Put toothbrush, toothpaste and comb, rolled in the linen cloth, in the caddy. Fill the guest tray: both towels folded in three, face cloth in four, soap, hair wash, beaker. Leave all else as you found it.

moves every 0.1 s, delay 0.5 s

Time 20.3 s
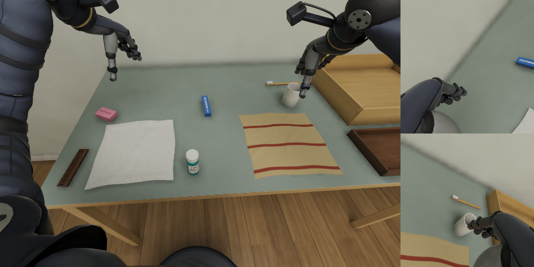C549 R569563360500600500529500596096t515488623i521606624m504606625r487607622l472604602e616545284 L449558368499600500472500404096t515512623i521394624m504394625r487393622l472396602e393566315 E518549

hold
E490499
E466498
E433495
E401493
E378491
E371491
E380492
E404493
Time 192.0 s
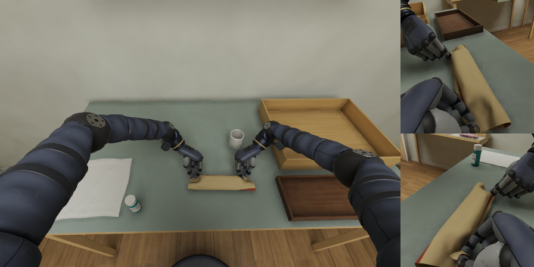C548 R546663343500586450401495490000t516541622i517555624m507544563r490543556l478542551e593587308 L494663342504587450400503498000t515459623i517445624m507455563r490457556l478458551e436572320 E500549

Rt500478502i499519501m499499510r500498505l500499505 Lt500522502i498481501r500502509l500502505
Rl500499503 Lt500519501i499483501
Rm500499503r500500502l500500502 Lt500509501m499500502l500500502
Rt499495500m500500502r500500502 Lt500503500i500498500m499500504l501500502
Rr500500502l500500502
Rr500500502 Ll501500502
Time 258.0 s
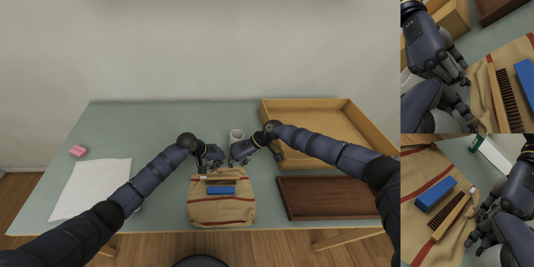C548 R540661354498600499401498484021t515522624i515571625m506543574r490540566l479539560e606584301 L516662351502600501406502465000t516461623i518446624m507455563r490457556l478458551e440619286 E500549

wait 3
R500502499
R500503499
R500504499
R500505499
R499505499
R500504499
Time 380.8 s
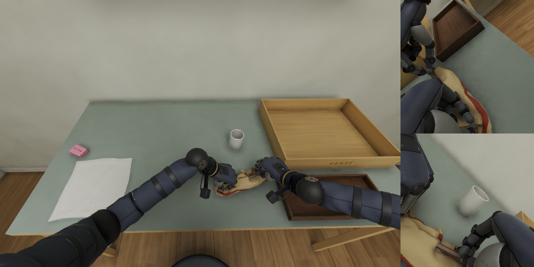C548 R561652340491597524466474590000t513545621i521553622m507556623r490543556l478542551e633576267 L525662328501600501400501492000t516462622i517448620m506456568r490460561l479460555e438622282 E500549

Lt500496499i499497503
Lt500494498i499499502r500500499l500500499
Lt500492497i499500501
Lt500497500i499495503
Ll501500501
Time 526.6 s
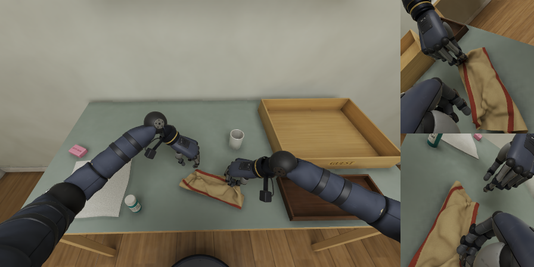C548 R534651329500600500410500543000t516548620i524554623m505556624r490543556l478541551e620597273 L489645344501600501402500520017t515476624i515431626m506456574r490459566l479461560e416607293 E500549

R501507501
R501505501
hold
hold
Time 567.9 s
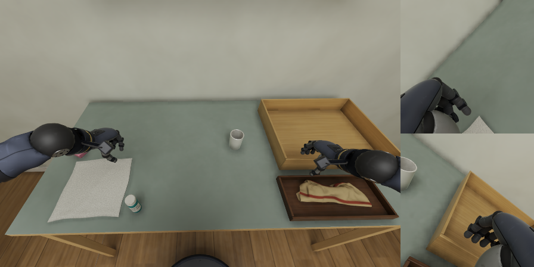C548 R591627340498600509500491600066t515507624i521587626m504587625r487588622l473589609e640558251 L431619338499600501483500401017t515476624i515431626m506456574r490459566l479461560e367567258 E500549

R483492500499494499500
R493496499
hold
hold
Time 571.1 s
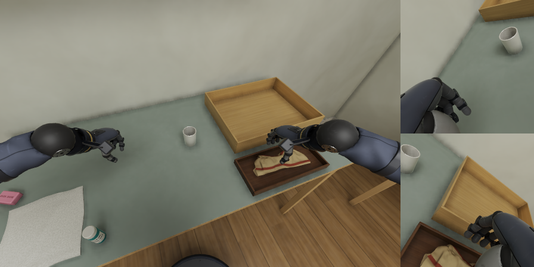C548 R566618343500600500476500597066t515507624i521587626m504587625r487588622l473589609e635570268 L431619338500600501483500401017t515476624i515431626m506456574r490459566l479461560e367567258 E500549

B500500423
L500500500 B500500421
B500500419
B500500417
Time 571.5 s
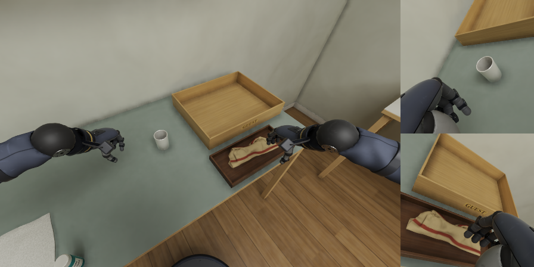C548 R566618343500600500476500597066t515507624i521587626m504587625r487588622l473589609e635570268 L431619338500600500483500401017t515476624i515431626m506456574r490459566l479461560e367567258 E500549

B500500415
B500500414
B500500414
B500500413
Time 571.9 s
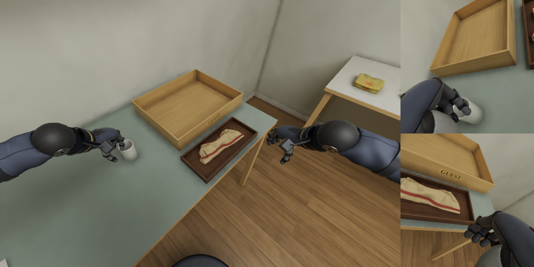C548 R566618343500600500476500597066t515507624i521587626m504587625r487588622l473589609e635570267 L431619338500600500483500401017t515476624i515431626m506456574r490459566l479461560e367567259 E500549

B500500412
B500500412
B500500412
B500500412
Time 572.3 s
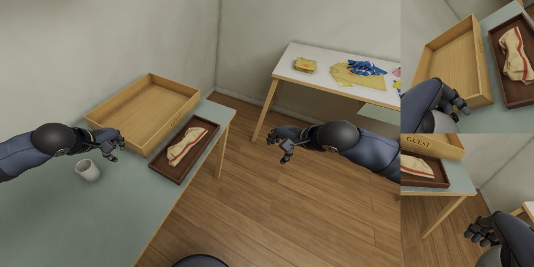C548 R566618343500600500476500597066t515507624i521587626m504587625r487588622l473589609e635570267 L431619338500600500483500401017t515476624i515431626m506456574r490459566l479461560e367567259 E500549

B500500413
B500500414
B500500415
B500500416
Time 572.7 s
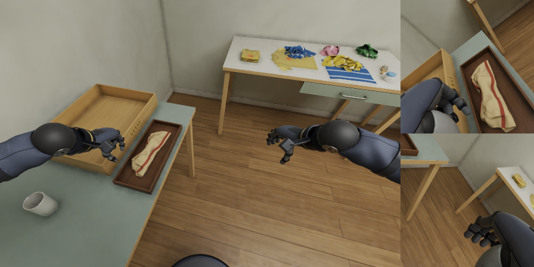C548 R566618343500600500476500597066t515507624i521587626m504587625r487588622l473589609e635570267 L431619338499600500483500401017t515476624i515431626m506456574r490459566l479461560e367567259 E500549

B500500418
B500500420
B500500422
B500500424
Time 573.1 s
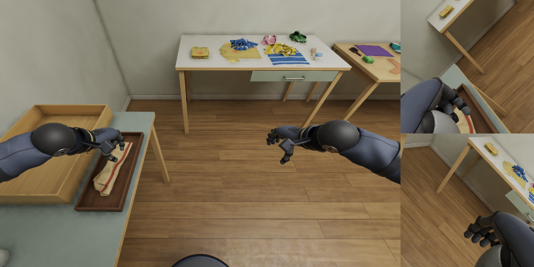C548 R566618343500600500476500597066t515507624i521587626m504587625r487588622l473589609e635570267 L431619338499600500483500401017t515476624i515431626m506456574r490459566l479461560e367567259 E500549

B500500426
B500500429
B500500433
B500500436
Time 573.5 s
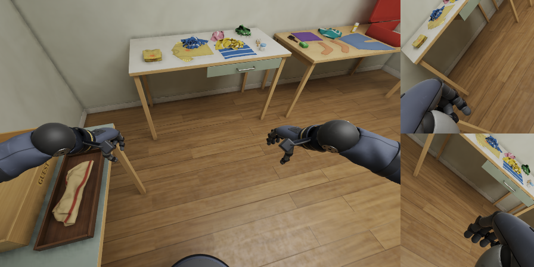C548 R566618343500600500476500597066t515507624i521587626m504587625r487588622l473589609e635570267 L431619338499600500483500401017t515476624i515431626m506456574r490459566l479461560e367567259 E500549

R499500500 B500500439
B500500442
B500500446
B500500449
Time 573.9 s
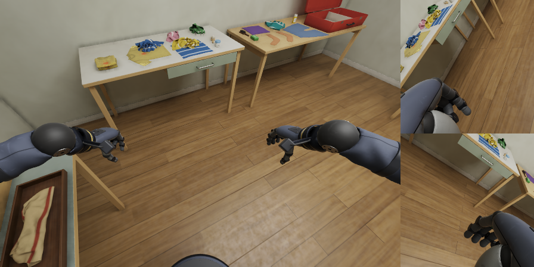C548 R566618343500600500476500597066t515507624i521587626m504587625r487588622l473589609e635570267 L431619338499600500483500401017t515476624i515431626m506456574r490459566l479461560e367567259 E500549

L499500499 B500500453
B500500457
B500500462
B500500466
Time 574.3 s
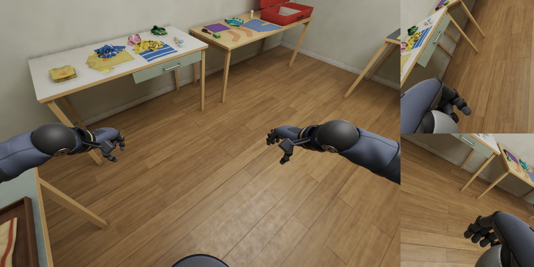C548 R566618343500600500476500597066t515507624i521587626m504587625r487588622l473589609e635570268 L431619338499600500483500401017t515476624i515431626m506456574r490459566l479461560e367567259 E500549

B500500470
R499500500 B500500474
B500500479
B500500484
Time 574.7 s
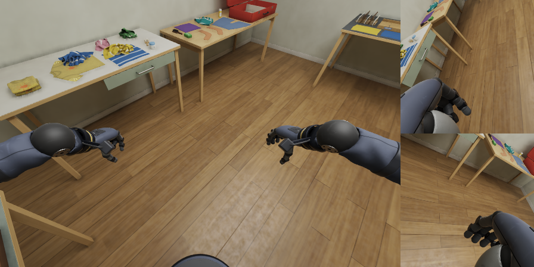C548 R566618343500600500476500597066t515507624i521587626m504587625r487588622l473589609e635570268 L431619338499600501483500401017t515476624i515431626m506456574r490459566l479461560e367567258 E500549

R499500501 L499500499 B500500489
B500500493
L499500500
B502500501
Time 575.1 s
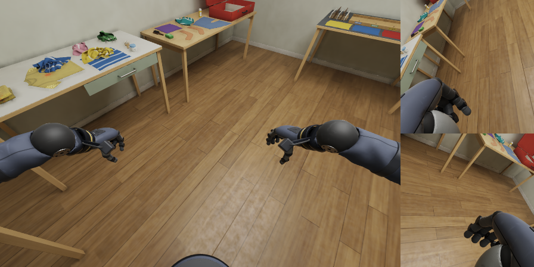C548 R566618343500600500476500597066t515507624i521587626m504587625r487588622l473589609e634570268 L431619338499600500483500401017t515476624i515431626m506456574r490459566l479461560e367567258 E500549

B506500503
R500500500 B510500505
R500500501499500500500 B514500507
B518500509
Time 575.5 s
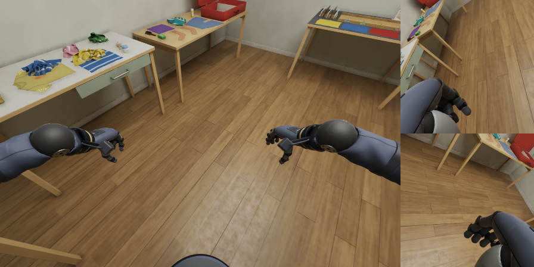C548 R566618343500600500476500597066t515507624i521587626m504587625r487588622l473589609e634571268 L431619338499600501483500401017t515476624i515431626m506456574r490459566l479461560e367567258 E500549

B522500510
B526500511
B530500513
B533500515
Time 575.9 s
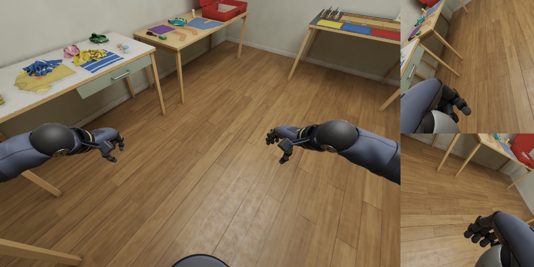C548 R566618343500600500476500597066t515507624i521587626m504587625r487588622l473589609e634570268 L431619338499600501483501401017t515476624i515431626m506456574r490459566l479461560e367567259 E500549

B537500517
B541501519
B544501520
R499501502 B547501520
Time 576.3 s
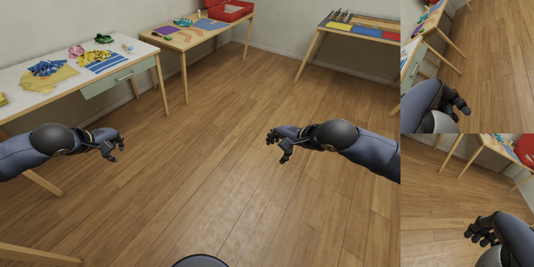C548 R566618343500600500476500597066t515507624i521587626m504587625r487588622l473589609e634570269 L431619338499600501483501401017t515476624i515431626m506456574r490459566l479461560e367567259 E500549

B550501520
L500500500 B553501523
R500500500 B556501524
B559501525
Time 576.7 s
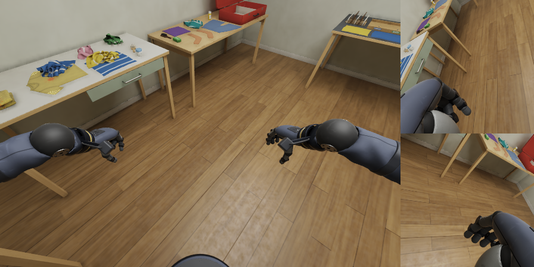C548 R566618343500600500476500597066t515507624i521587626m504587625r487588622l473589609e634570269 L431619338499600501483501401017t515476624i515431626m506456574r490459566l479461560e367567258 E500549

B561501527
B563502528
R499500501500499500500 B566502529
B568502528
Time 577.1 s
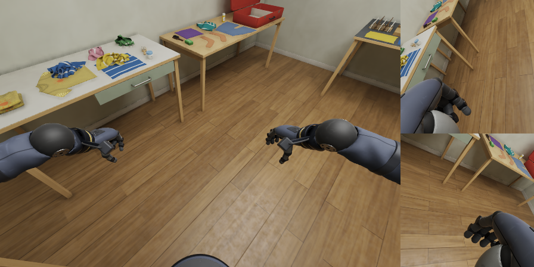C548 R566618343500600500476500597066t515507624i521587626m504587625r487588622l473589609e634571269 L431618338499600501483501401017t515476624i515431626m506456574r490459566l479461560e367567258 E500549

B569502529
B571502530
L499500500 B572502530
B573502531
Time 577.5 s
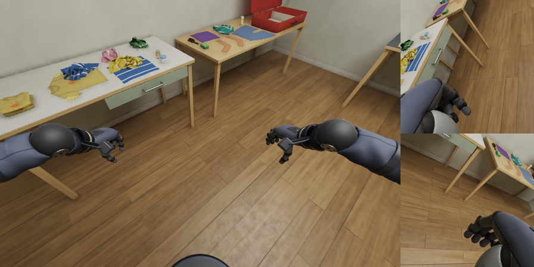C548 R566618343500600500476500597066t515507624i521587626m504587625r487588622l473589609e634571269 L431619338499600501483501401017t515476624i515431626m506456574r490459566l479461560e367567258 E500549

B575502532
B576503533
B576503533
B576502531
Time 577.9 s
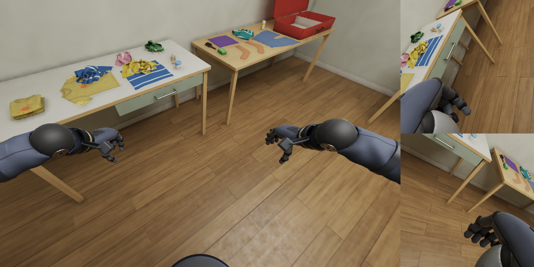C548 R566618343500600500476500597066t515507624i521587626m504587625r487588622l473589609e634571269 L431619338499600501483500401017t515476624i515431626m506456574r490459566l479461560e367567258 E500549

B576502530
B576503533
B576503534
B575503531
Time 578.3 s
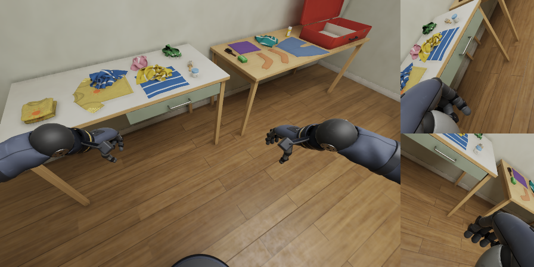C548 R566618343500600500475500597066t515507624i521587626m504587625r487588622l473589609e634571268 L431619338499600501483500401017t515476624i515431626m506456574r490459566l479461560e367567258 E500549

B574502530
B574502530
B573502531
B571503531
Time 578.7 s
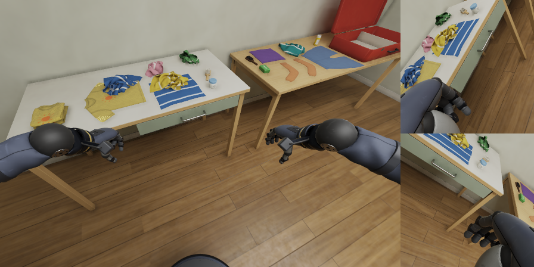C548 R566618343500600500476500597066t515507624i521587626m504587625r487588622l473589609e634571269 L431619338499600501483500401017t515476624i515431626m506456574r490459566l479461560e367567258 E500549

B569502529
B568502527
B566502527
B563502528
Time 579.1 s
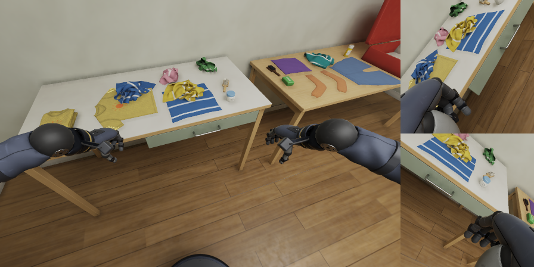C548 R566618343500600500476500597066t515507624i521587626m504587625r487588622l473589609e634571268 L431619338499600501483500401017t515476624i515431626m506456574r490459566l479461560e367567258 E500549

R500500499 B561502526
B559502524
B556502523
B553502522
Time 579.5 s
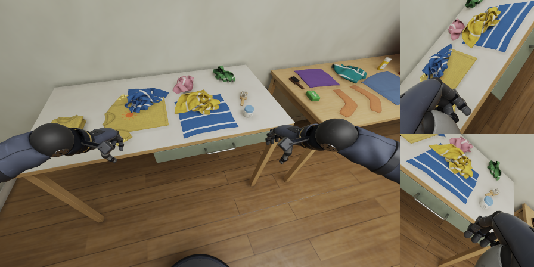C548 R566618343500600500476500597066t515507624i521587626m504587625r487588622l473589609e634571268 L431619338499600500483500401017t515476624i515431626m506456574r490459566l479461560e367567258 E500549

B550501520
B547501518
R501499499 L501500499 B544501518
B541501517
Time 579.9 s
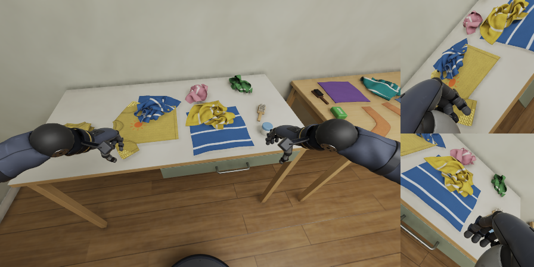C548 R566618343500600500476500597066t515507624i521587626m504587625r487588622l473589609e634571268 L431619338500600500483500401017t515476624i515431626m506456574r490459566l479461560e367567258 E500549

B538501515
B534501513
B530501511
L500499499 B526501509
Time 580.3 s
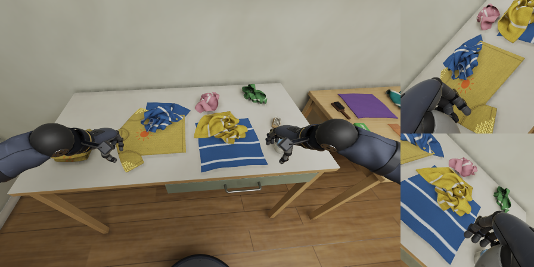C548 R566618343500600500475500597066t515507624i521587626m504587625r487588622l473589609e634570268 L431619338499600501483500401017t515476624i515431626m506456574r490459566l479461560e367567258 E500549

B522500507
B518500505
B514500506
B510500506
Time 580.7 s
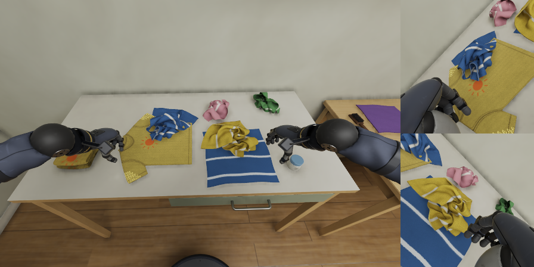C548 R566618343500600500476500597066t515507624i521587626m504587625r487588622l473589609e635570268 L431619338500600500483500401017t515476624i515431626m506456574r490459566l479461560e367567258 E500549

B507500504
hold
hold
hold
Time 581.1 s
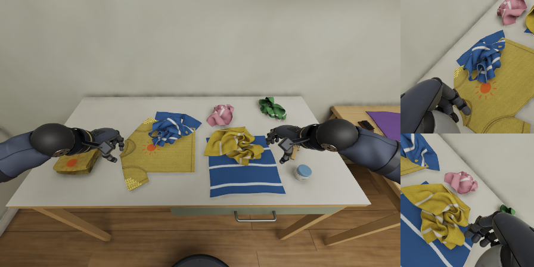C548 R566618343500600500476500597066t515507624i521587626m504587625r487588622l473589609e634570268 L431619338500600500483500401017t515476624i515431626m506456574r490459566l479461560e367567258 E500549

B501500501
B510500505
B524500512
B536500517
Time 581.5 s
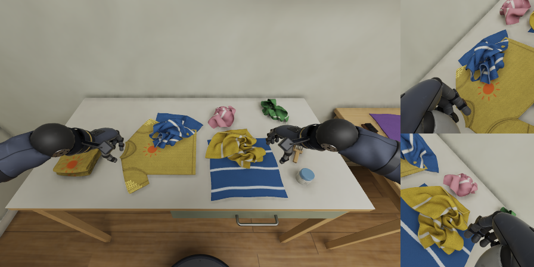C548 R566618343500600500476500597066t515507624i521587626m504587625r487588622l473589609e635570268 L431619338500600500483500401017t515476624i515431626m506456574r490459566l479461560e367567258 E500549

B539500516
B533500514
B518500508
hold
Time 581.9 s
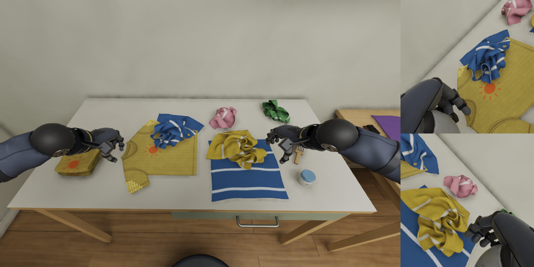C548 R566618344500600501476499597066t515507624i521587626m504587625r487588622l473589609e634571270 L431618339499600501483501401017t515476624i515431626m506456574r490459566l479461560e367567261 E500549

hold
hold
hold
hold
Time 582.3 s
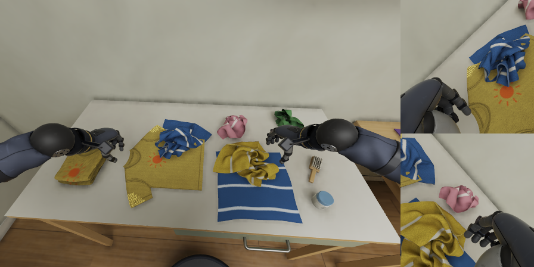C549 R566619342500600499476501597066t515507624i521587626m504587625r487588622l473589609e635570265 L431620337500600499483499401017t515476624i515431626m506456574r490459566l479461560e367567255 E500549

hold
hold
hold
hold
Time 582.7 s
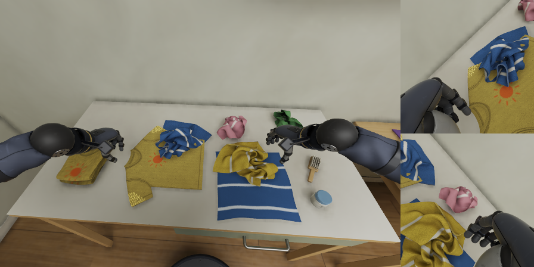C548 R566618343500600500476500597066t515507624i521587626m504587625r487588622l473589609e634570270 L431618338499600501483501401017t515476624i515431626m506456574r490459566l479461560e367567260 E500549

hold
Lt500502500i500496500m500500502
Lt500512502i502486502m499498517
Lt500525501i504475501m498478540
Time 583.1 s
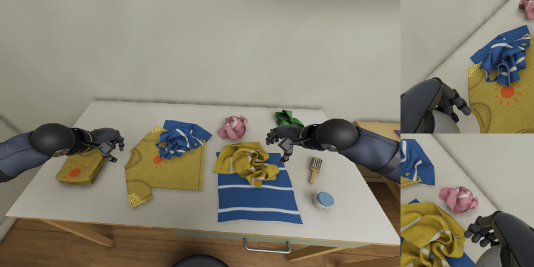C548 R566618343500600500476500597066t515507624i521587626m504587625r487588622l473589609e634570269 L431619338500600501483501401017t515476624i515431626m506456574r490459566l479461560e367567259 E500549

Lt500531499i504472499m498456546
Lt500525497i506478497m501447531
Li505488497m502459511
Lm502477501
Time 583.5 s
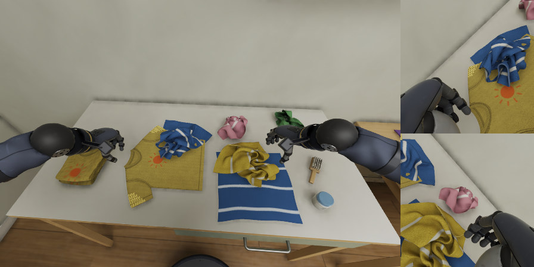C548 R566618343500600500476500597066t515507624i521587626m504587625r487588622l473589609e635570268 L431619338500600500483500401023t515479625i515425626m506457579r490459566l479461560e367567258 E500549

hold
Li501500500
Ri500501500
Rt500496500i501505500m500502500r500496499
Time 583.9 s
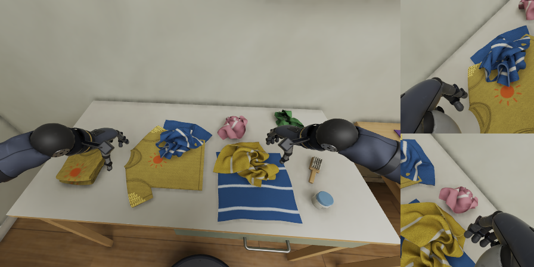C548 R566618343500600500476500597066t515507624i521587626m504587625r487588622l473589609e634570268 L431619338500600501483500401096t515511624i522395625m506403626r490459566l479461560e367567258 E500549

Rt500490500i501510500m501508501r500480493l501487502
Rt500485499i502512500m502514501r502458473l505462492
Rt501485498i502511499m502516500r503460455l507450467
Ri501508499r503476457l504467450
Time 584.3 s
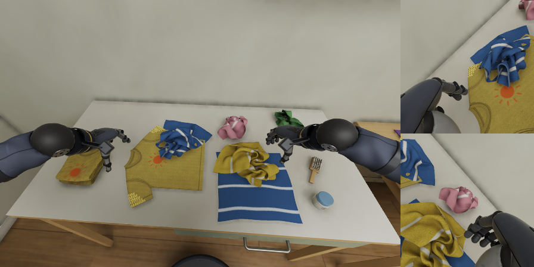C548 R566618343500600500476500597066t515507624i521587626m504587625r487588622l473589609e634570268 L431619338500600501483500401096t515512623i524394624m506394626r490459566l479461560e367567258 E500549

Ri501505499l501491460
Rr500499492l500501484
Rr500500498
Rr500500498l501500498
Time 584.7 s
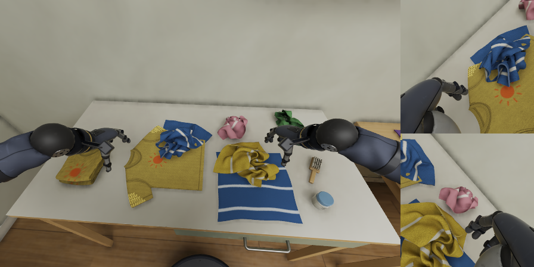C548 R566618343500600500476500597089t515495624i523599626m505598626r487554605l476559609e634570268 L431619338500600501483500401096t515512623i524394624m506394626r490459566l479461560e367567258 E500549

Rl501500498
Rr500500498
Rr500500498l500501499
hold
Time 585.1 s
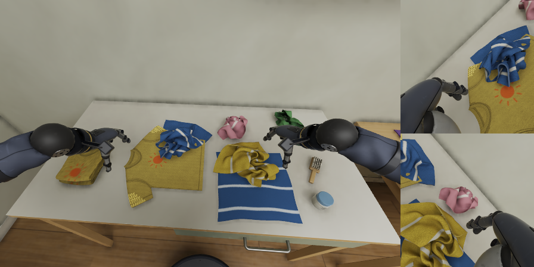C548 R566618343500600500476500597096t515488623i524606624m506606625r490540568l479538561e634570268 L431619338500600501483500401096t515512623i524394624m506394626r490459566l479461560e367567258 E500549

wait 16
R496499504500502500500t500502501i500499501m500499500 L501499505t500499501i500502501m500502500
R490498508500504500500t500503501i500497501m500497500 L501498512t500497501i500503501m500504500
R483498515500507500500 L501497520m500503500
R478498520500509500500t500506501i500495501m500497500 L502496528500499500500t500495502i500505501m500503500
R472497525500511500500t500505501i500498500m500499500r500500499 L503494535i500502501m500501500
R468496529500513500500t500510502i500496501m500496500r500501498l500500498 L504493539500499500500t500491502i500504501m500503500r500500498l500500499
R466495530500514500500t499504500i500496500m500495500r500500499l500501500 L505492541500499500500t500496500i500504500m500504500r500501500l500501500
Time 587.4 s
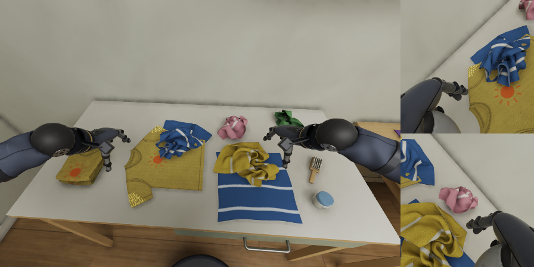C548 R565618344500600500478500597096t515488623i524604625m506605625r490540567l479539560e633572271 L431618339500600501483501401096t515512623i524395625m506395626r490459566l479461560e368568260 E500549

R466495529500514500500t499503500m500495500l500500501 L505492542500499500500t500495499i500507499m500508499
R466494529500514499500t500501499m500495500l500500501 L505492542t500500499i500502499m500504500r500500501l500500501
R466493529501515499500t500503500i500494500m500495500 L505492541501499500500t500498499i500503499m500505500
R466493528501515500500t500503500i500497500m500495500e455498533 L505493540t500496500i500505500m500505500
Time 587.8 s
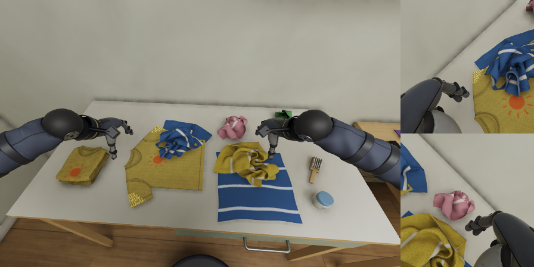C548 R554617353500600500492500600092t516495624i524600626m506602625r490540566l479539560e621582287 L432616352500600500484500401093t515506625i524399626m506398626r490459566l479461560e373574271 E500549

R467494527500514500500t500504500i500494500m500492500 L504493540501499500500t500492500m500509500
R467494529500514500500i500497500m500495500 L505493541500498500500t500495500i500506500m500505500
R466495530501514500500t500507500i500494500m500492500 L505493542t500492500i500505500m500505500
R466496530501514500500t500509500i500491500 L505493542501499501500t500496500i500505500m500505500e527490528
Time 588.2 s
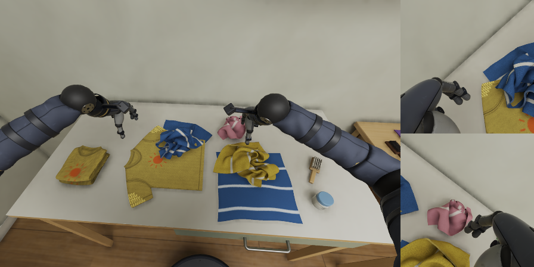C548 R539614366500600499513501599081t515500625i524596626m506596625r490540566l479539560e601586303 L434613370500600500485500401081t515501625i524405625m506405625r490460566l479461560e382577285 E500549

R467495529501513500500t500510500i500490500m500495500 L504493540t500496500i500505500m500505500
R471495526501512500500t500503500i500497500m500495500 L503493535501499500500t500496500i500505500m500505500
R476496521501510500500t500503500i500496500m500495500 L503495529t500496500i500505500m500505500
R482497516500508500500t500503500m500495500 L502496521t500496500i500505500m500505500
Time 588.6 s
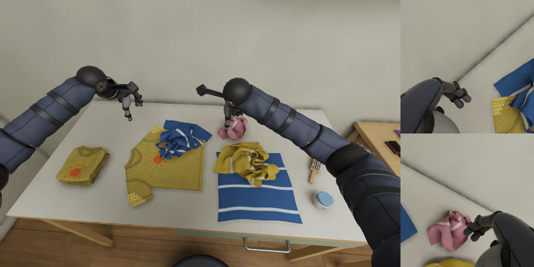C548 R524612378500600499535501594070t515504625i524589626m506588625r490540566l478539560e580584315 L436610388500600499487499401067t515494624i524412625m506412625r490460566l478461560e393577298 E500549

R488497511500505500500 L502497514t500496500
R494498505i500498499 L501498507501499501500l500500499
R498499501501501500500t500508499i500495499m500495499r500501498l500500498 Lt500490499i500505500m500505499r500500498l501500498
Rt500501500i500500499m501500500r500500501l501500500 Lt500498500i500501500m500501500r500500499l501500500
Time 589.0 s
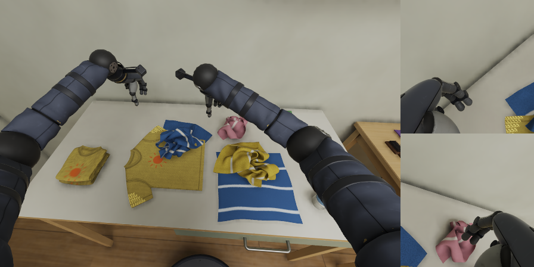C548 R511610389500600499552501585054t515513625i524581626m506581625r490540566l478539560e559578320 L437607404500600499488499401055t515489624i524419625m506418625r490460566l478461560e405572309 E500549

Ri500501500r500500501 Lt500501500i500499500m500499500r500500501
Rl500500501 Lr500500501l500500501
R500504500m500501500e502502501 L500504500e499504500
R500511500e502509501 L500511500e499510500
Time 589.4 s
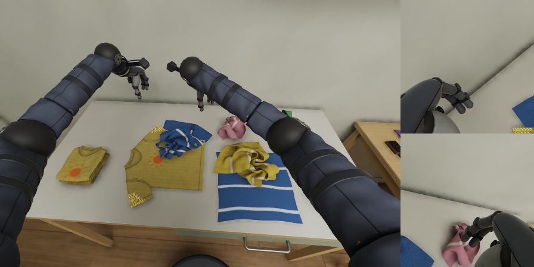C548 R506609393500600499557501582046t515516625i524577625m506577625r490540566l478539560e552575321 L437606410499600500489500401047t515484624i524423625m506423625r490460566l478461559e409570311 E500549

R501517500e501517500 L500518500e499518500
R500523500e500523499 L500523500e500523499
R500528500e500525499 L500528500e500525499
R500527500e500524499 L500526500e500524499
